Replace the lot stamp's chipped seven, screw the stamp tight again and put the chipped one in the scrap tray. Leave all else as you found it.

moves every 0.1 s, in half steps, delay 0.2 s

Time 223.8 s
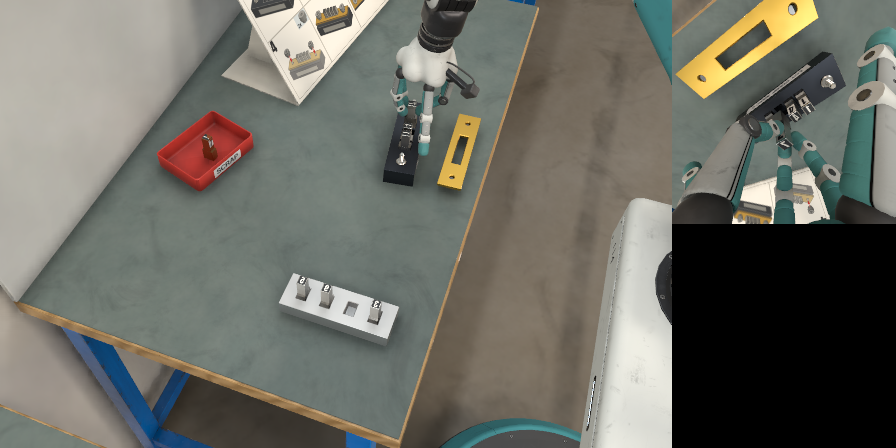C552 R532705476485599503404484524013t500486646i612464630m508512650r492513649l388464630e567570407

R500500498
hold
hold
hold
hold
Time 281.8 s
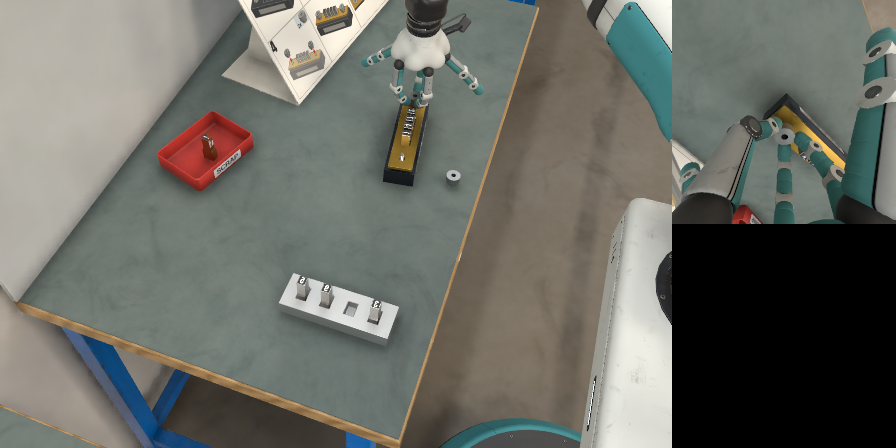C552 R535710491500600500455500411023t500482649i612464630m513516649r489517649l387463629e564588413

R502500496500606500500
R500500496500606500500
R500500496500606500500
R500500496500606500500
R500500498500606500500
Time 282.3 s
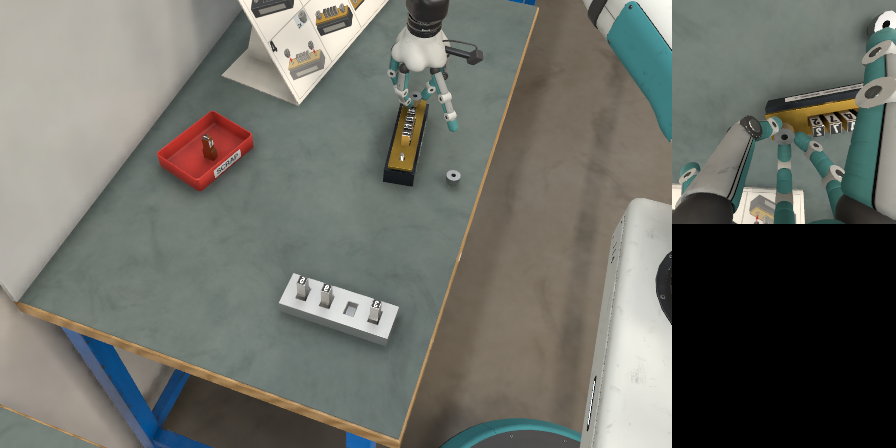C552 R536710491500600500401500489023t500482649i612464630m512516649r489517649l387463629e564588413

R500500498500606500500
R502500498502606500500
R502500498502606500500
R502500498500606502500
R502500498500606502500
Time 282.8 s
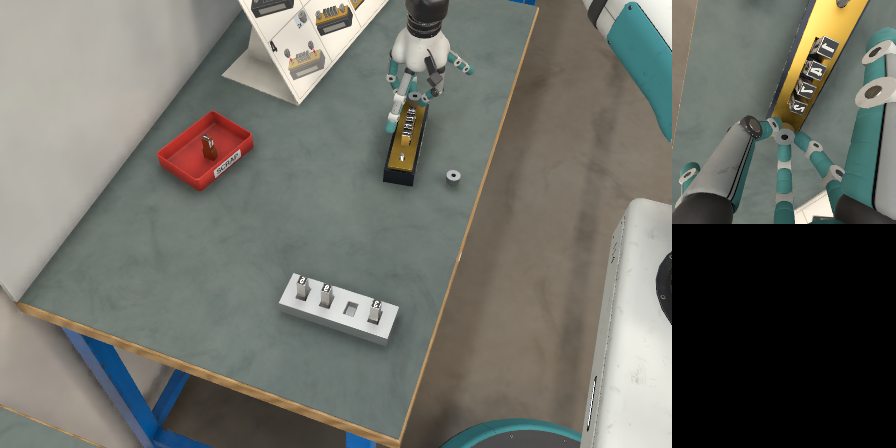C552 R536710491501600500438500578023t500483649i612464630m513516649r489517649l387463629e564588413

R502500498500606500500
R502500498500606500500
R502500498500606500500
R502498500500604500500t500506497
R502498500502604500500t500509495
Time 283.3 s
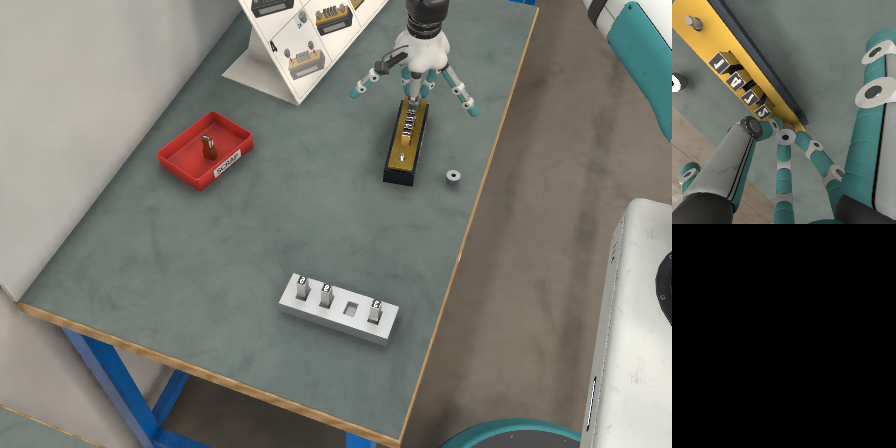C552 R535711491500600500532500595022t500484649i612464630m514515649r488516649l387463629e564588413

R502498500502604500500t500511494
R504498500500604500500r501498500
R504498500500606500500t500511494
R506498499500606500500
R506496497500604500500
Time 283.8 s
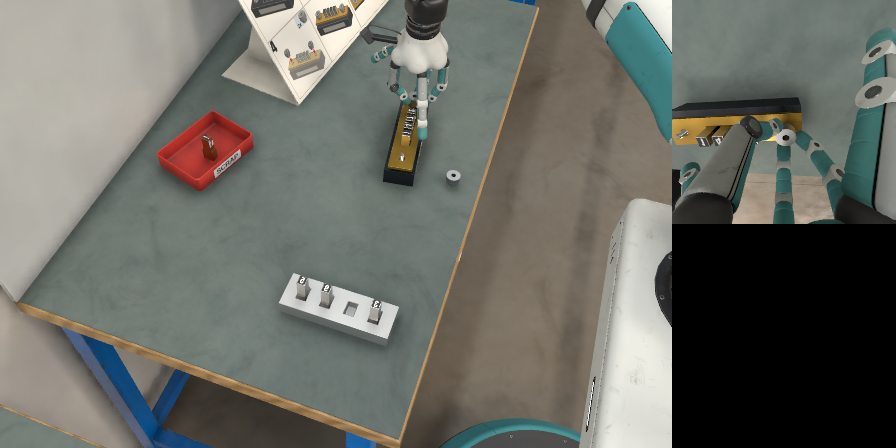C552 R535711491500600500597500524021t500484648i612464630m514515649r488515649l387463629e564588413

R508496497500598500500
R508498497500560498500
R506498495500520498500
hold
R504496496
